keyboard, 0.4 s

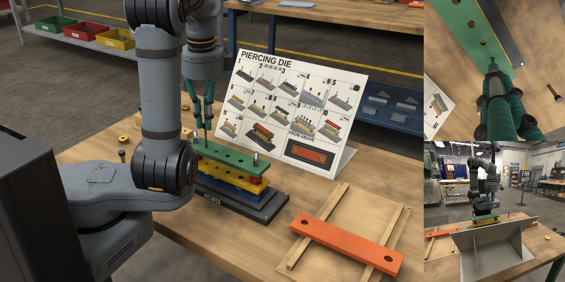R -33 488 871, 0 100 2, -40 1 -92, 13. Base. Camera 686, -2 53 85, 100 3 0

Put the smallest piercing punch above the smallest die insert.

> f10 x5
